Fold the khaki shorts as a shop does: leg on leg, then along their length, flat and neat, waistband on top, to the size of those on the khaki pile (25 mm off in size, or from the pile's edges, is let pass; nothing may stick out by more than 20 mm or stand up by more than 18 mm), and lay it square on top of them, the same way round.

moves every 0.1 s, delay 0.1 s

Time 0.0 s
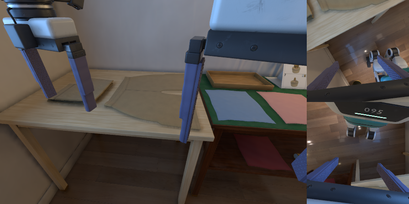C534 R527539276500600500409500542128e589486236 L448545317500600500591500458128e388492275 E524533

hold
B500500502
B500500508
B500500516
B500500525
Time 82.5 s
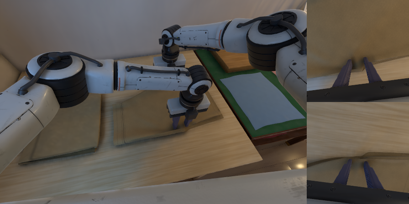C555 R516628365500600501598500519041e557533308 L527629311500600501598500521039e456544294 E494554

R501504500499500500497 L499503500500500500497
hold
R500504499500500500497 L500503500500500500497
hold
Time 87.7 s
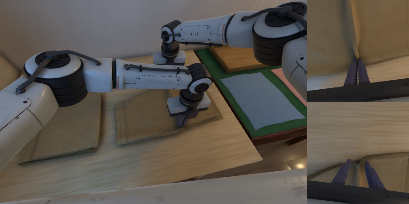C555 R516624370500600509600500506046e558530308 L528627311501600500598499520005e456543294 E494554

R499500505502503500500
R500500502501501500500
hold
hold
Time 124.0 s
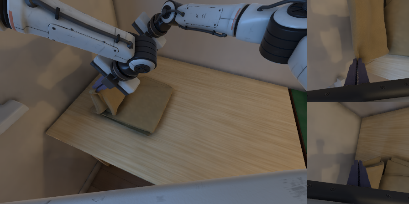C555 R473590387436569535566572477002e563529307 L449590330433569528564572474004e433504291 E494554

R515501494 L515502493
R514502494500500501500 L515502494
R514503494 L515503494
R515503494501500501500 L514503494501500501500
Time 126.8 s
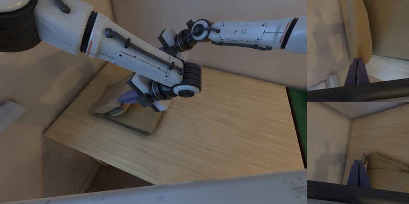C555 R494596378433566535563575479002e588530302 L470596320430566528561575476004e454512292 E494554

R490499499500498501500 L493499498500498500500 B500500487
R488499499500498500500 L493500497500498500500 B500500485
R486499500501498500500 L491500497500498501500 B500500484
R484499499501497500500 L489500497500497501500e494497500 B500500483
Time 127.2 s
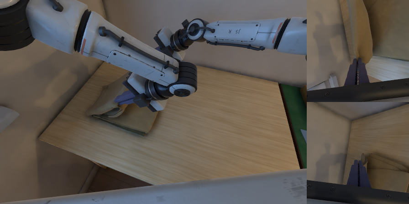C555 R489596378432565533563575481002e585531304 L467596319430566526562575477004e452512293 E494554

R482500499500497500500 L488500496500496500500e493496500 B500500481
R481500498500497500500 L488499495500496500500 B500500479
R480500498500497500500 L487499495500496500500 B500500479
R478499497500496501500 L486500494500496501500 B500500478
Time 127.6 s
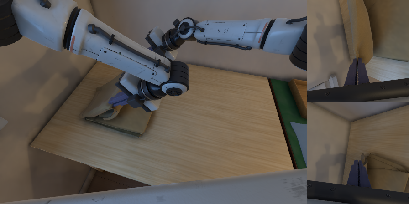C555 R481596377431565530564575484002e579533306 L462596318428566523563575481004e448511293 E494554

R476499496500496501500 L485500493500496501500 B500500477
R476499496500496500500 L485499493500496500500 B500500477
R475500496501496500500 L484499493499496500500 B500500477
R474500495501496500500 L484500493499495500500 B500500477
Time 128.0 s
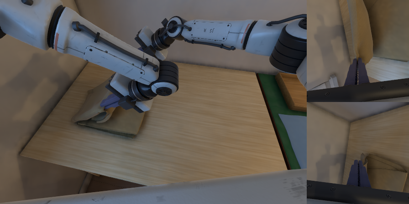C555 R470596376429565525565575488002e570535307 L455596315427566519564575485004e443510293 E494554

R475500495500496500500 L484500492500495501500 B500500477
R476499494500496500500 L485500492500495501500 B500500477
R475499494500496501500 L485500492500495500500 B500500477
R476500494500496501500 L485499491500496500500e489495498 B500500478
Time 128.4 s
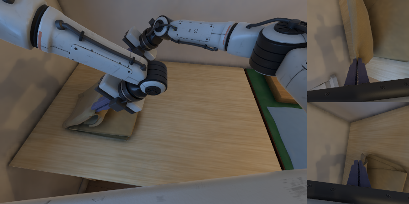C555 R459596373427565521566575493002e561537308 L448596312426566513565575489004e437509293 E494554

R476500493500496500500 L485499491500496500500e490496498 B500500480
R476499492501496500500 L485500491500495501500e489497498 B500500481
R477500493501496500500 L486500491499495501500 B500500482
R480500493500496500500 L488499492499496500500 B500500483
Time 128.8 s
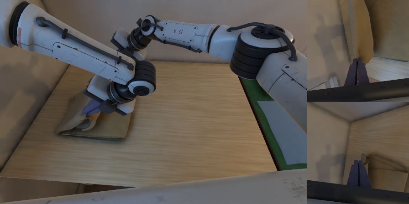C555 R448596370426565516566575498002e551539307 L442596308425566508565575494004e432507292 E494554

R481499493500497500500 L489499492500497500500 B500500485
R482499493500497500500 L489500493500497501500 B500500487
R484500494500497500500 L490500493500497501500 B500500489
R486500495500498501500 L492500494500497500500 B500500491
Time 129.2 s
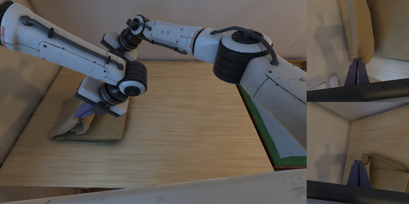C555 R440596367425566512566575501002e542540305 L437596305425565504565576497004e428507292 E494554

R488500495500498501500 L493499495500497500500 B500500493
R491500496 L495499495 B500500495
R492500497500499500500 L496500496
R494499498500499500500 L496500497500499500500
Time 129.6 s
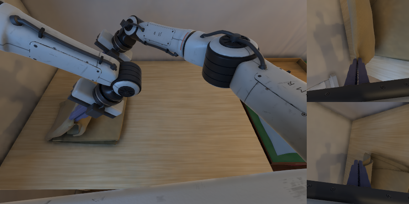C555 R435596365425565510565576503002e536541303 L434596302425566502566575499004e425507291 E494554

R495499498 L497500498
R497500499 L499500499499499500500
L500499499
hold
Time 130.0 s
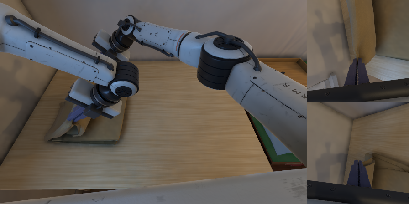C555 R433596364425565509566575503002e533541302 L433596302425566501566575500004e424506291 E494554

R500499500500499500500
hold
R499500500
hold
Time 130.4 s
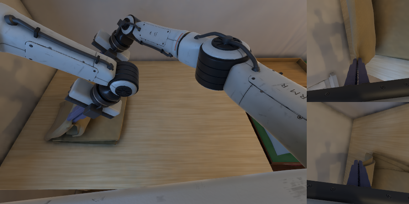C555 R433595364425565508566575504002e532541302 L433595302425566501566575499004e424506291 E494554

hold
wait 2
R502501500 L501501500
R503502500 L503502500
R505504500500500501500 L505504500500500501500
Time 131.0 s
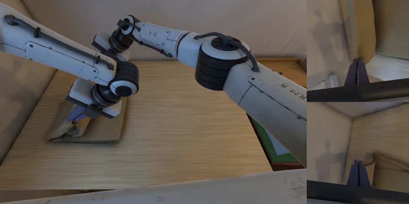C555 R433596364425565508566575504002e532541302 L433596302425566501566575499004e424507291 E494554

R507505500 L507506499
R509507500500500502500 L509507499500500502500
R510508499 L510508500
R510509500 L510509500500499502500
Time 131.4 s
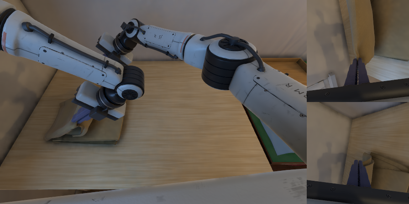C555 R436598364424564508565576504002e537543303 L436598302424565501565576499004e428509293 E494554

R510510500500500501500 L510509499
R511510500500500502500 L511510499500500501500
R511509500500500502500 L511510500500500501500
R511510500500500502500 L511510500500500502500
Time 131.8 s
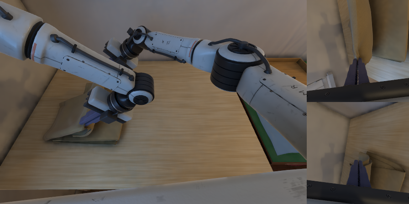C555 R441603364423563508563577504002e543546304 L440602301422563500563578500004e434514294 E494554

R511510500500500502500 L510510500500500502500
R510510500500500502500 L510510500500500502500
R510511500500500502500 L511510499500500502500
R510511500500500502500 L510511499500500502500
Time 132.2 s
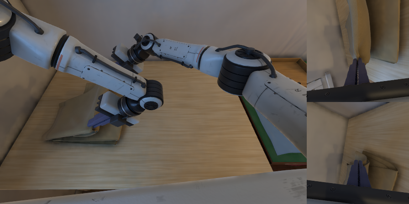C555 R445607364421561508561579504002e549550305 L445607302421561500561579500004e440519296 E494554

R510511500500500503500 L510511500500500502500
R510511500 L510511500500500502500
R510511500500500502500 L510511500500500502500
R510510500500500502500 L511511500500500502500
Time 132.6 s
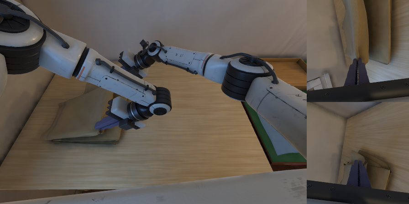C555 R450612364419558508558581504002e553554304 L449612302419558500558581500004e447525296 E494554

R510511500500500502500 L511511500500501502500
R510511500500500502500 L510510500
R510511500500500502500 L510510499500500501500
R510510501 L510510500
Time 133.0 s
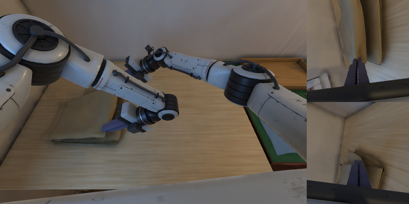C555 R454617364417556508556583504002e556558303 L454617301417556500556583500004e453531295 E494554

R509510500500500501500 L509510500500500501500
R508509500 L508509500500500501500
R507507500500500501500 L507507499500500501500
R505505500 L505505500e501511499
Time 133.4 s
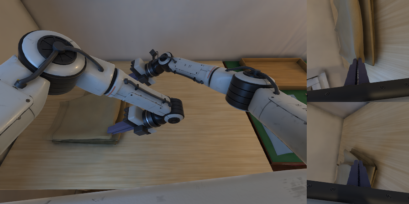C555 R458621364416554508555584504002e558562301 L458621302416555500555584500004e457536294 E494554

R503503500 L503504500e498510500
Le498506500
R501500501
L501500500
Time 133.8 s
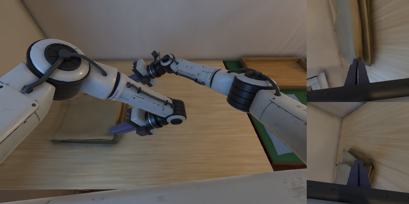C555 R459622364416554508554584504002e559562301 L459622301416554500554584500004e457539294 E494554

hold
hold
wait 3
R501500500 L501500500500500501500
R502501500 L502501500
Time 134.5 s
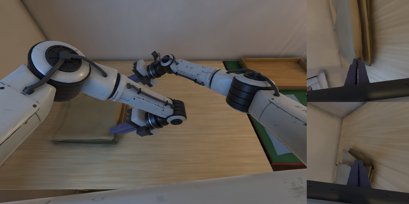C555 R459623364416554508554584504002e558563301 L459623302416554500554584500004e458539294 E494554

R504502501 L504502500
R505502502 L505502501
R505503502 L505502501
R505503501 L504503501e502506498
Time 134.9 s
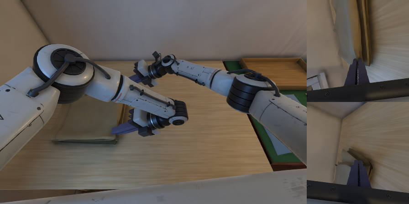C555 R461623364416554508554584504002e559563301 L461623302416554500554584500004e459541293 E494554

R504502501 L505503501e499509498
R504502501500501501500 L505503500e499509499
R504503501 L505503500e500508499
R505502502500500500500 L505502501e500508498
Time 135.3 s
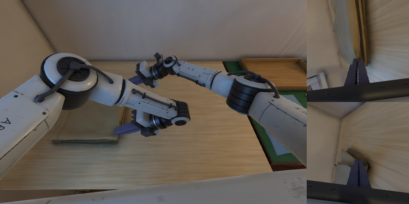C555 R462625365416553509554584504002e560564300 L463625302416554500554584500004e460544293 E494554

R504501502 L504502501e500508498
R502502501 L502502500e499506499
Le499504499
hold
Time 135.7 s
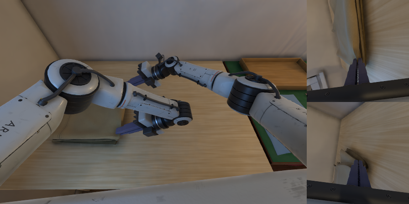C555 R464625365416553508554584504002e560564300 L464625303415553500553585500004e460547292 E494554

hold
hold
hold
R501499501500500500510 L501500500500501499510
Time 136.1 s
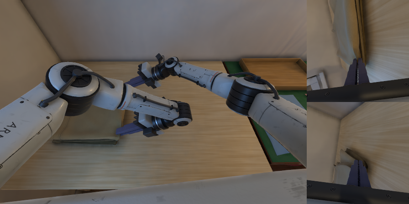C555 R464626365416553508554584504002e559565300 L464626302415553500553585500004e460548292 E494554

R501499501500500500509 L501500500500501499508
R501499501 L500499500
R501499501500500500515 L500499500499499500513
R500498500 L500499500
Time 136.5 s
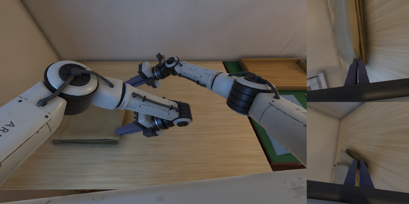C555 R464626365416553508554584504011e559565300 L464626302416554501554584500012e459548292 E494554

R499498499500500500510 L500499500500500500509
R500499499
R501499500500500500504 L500498501500500500505
hold
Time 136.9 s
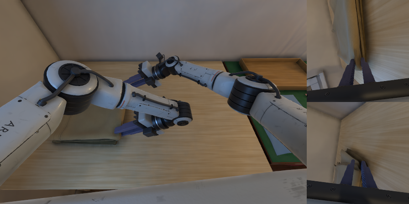C555 R464625365416553508554584504026e560564300 L464626302416554500554584499026e459548292 E494554

R500499500499500500505 L501499500500500500504
R500498499 L501499500
R501498499 L502498500
R503498500500500499500 L503497500500500499500
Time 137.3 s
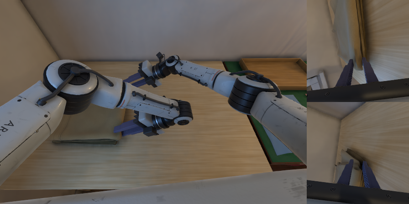C555 R465625365416554508554584503030e560564300 L465625303416554500554584499030e459547292 E494554

R505498500500500497500 L505497500500500498500
R507497500500500497500 L506497500500500497500
R510497500500500497500 L509497499500500497500
R511495500 L511496500500500497500
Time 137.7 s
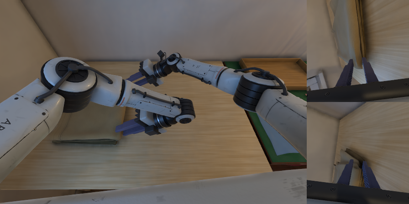C555 R467624365418557508557582503030e563562301 L467624303418557500557582499030e459546292 E494554

R511495500500500498500 L511495500500500498500
R510495500500500497500 L510494500500500498500
R510493500500499496500 L510493500500500497500
R510492500500499493500 L510492500500500493500
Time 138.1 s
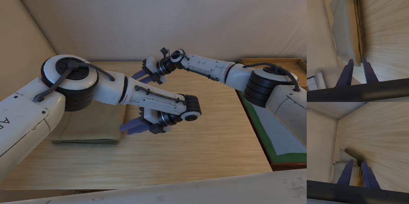C555 R472621365420560508560580503030e568559302 L472621302420560500560580499030e460545292 E494554

R509491500500500489500 L510491499500500489500
R509488500500500487500 L509489498500500487500e483476507
R509487500500500487500 L509487497500500487500e484472506
R510485500500500487500 L509485497500500487500e482474505
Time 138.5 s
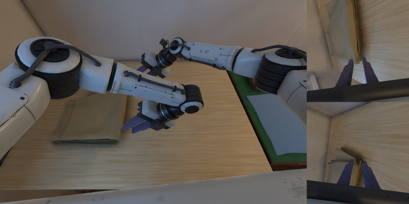C555 R476616365431572508572569503030e570549305 L476616302431573501573569499030e456538295 E494554

R509484500500499487500e495482503 L509484497500500487500e482474503
R508484501500499488500e491473503 L508484496500499488500e483472501
R509486500499500488500 L508485496499499489500e482478500
R509484501500500488500 L509486496499500488500
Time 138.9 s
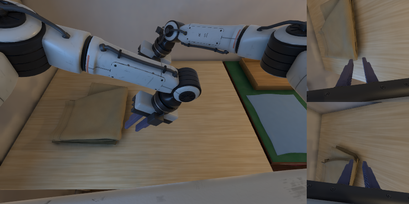C555 R480609366446584508584554504030e568538307 L480609300446584501584554500030e448525296 E494554

R508487500500500487500 L509487496499500488500
R509487501500500487500 L508487496500500488500
R509488500500500488500 L508488495500500488500
R508488500500500488500 L508488494499499488500
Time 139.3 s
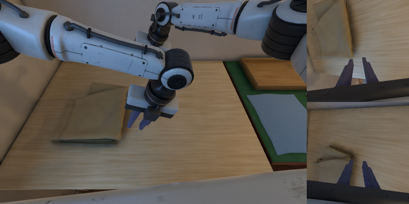C555 R484603366463592508593537503030e562527307 L484603298463593501593537499030e438520296 E494554

R508488501500500488500 L508488495499499489500
R507489500500500489500 L507489495500500489500
R507490500499500490500 L507490494500500490500
R506490501500500491500 L506490495500500491500
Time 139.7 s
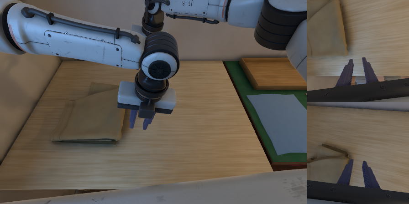C555 R488598366479597508598521503030e554521307 L487598296480598500598520499030e428518295 E494554

R505492500500499491500 L506491495500500492500e484505498
R505492500500500492500 L505492495500500493500
R505492500500500493500 L504493496499500493500
R505493500500500494500 L504494496499500494500
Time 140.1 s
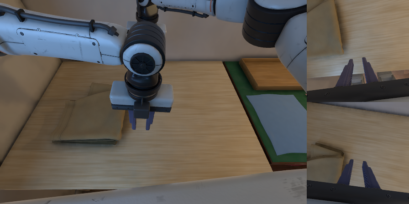C555 R490595366491599508600509503030e547519306 L490594294492600501600508499030e421519294 E494554

R504494500500500495500 L504494496500500495500
R503495500500500495500 L503495497500500496500
R502496501500500496500 L502496498500500497500
L502498499500500498500
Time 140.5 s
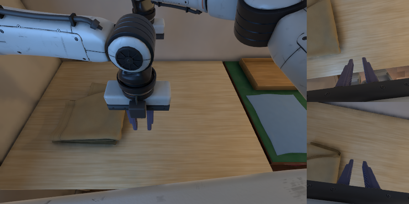C555 R492592366499600508600501503030e542518305 L491592292499600500600501499030e417520292 E494554

hold
hold
hold
R501499498500500500503 L495501500
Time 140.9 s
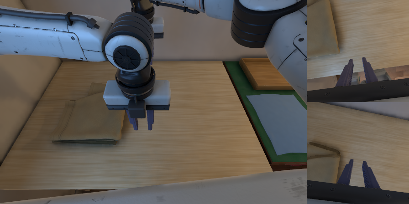C555 R492592366500600508600500503030e541518304 L492592292500600500600500499030e416520292 E494554

R503498497500500500506 L490502501499500500505
R504495496 L485503501
R505494495499500500506 L480504502500500500510
R506492493 L476505503
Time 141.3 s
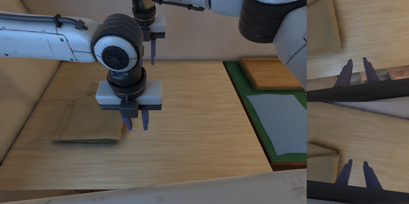C555 R493590365500600508600500503043e543516305 L486593292500600500600500499040e412521291 E494554

R508492492499501500507 L473506503500500500505
R508491492 L472508502
R508491491498500500506 L472510502500500501505
R508490491 L474510503
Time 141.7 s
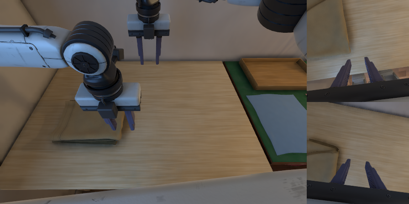C555 R496587361500600506600500503056e549512305 L475596294501600500600499499050e401523286 E494554

R508491491499501500507 L475510503500499500505
R509491491499501500500 L476511502
R508490491499500500506 L478512502500500501505e485503488
R508490491498500500500 L480513503e487502489
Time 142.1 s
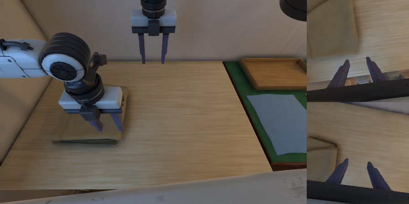C555 R500582357500600505600500502069e555508304 L464601295501600500600499500060e391526280 E494554

R509491491498501500506 L481513503500500500505
R509491490 L482513502
R508490491499500500507 L484514502
R508491491 L485515502500500501500
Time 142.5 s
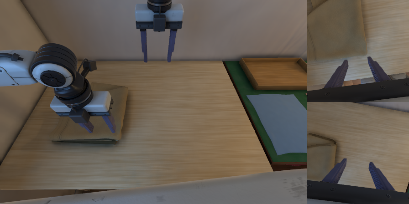C555 R504578353500600504600500501082e561504303 L456606296501600500600499500065e385528274 E494554

R509491491499501500506 L486515502500500501503
R508491491498501499500 L488517501
R508491491498500499506 L489519501
R508491491499500500500 L489519502
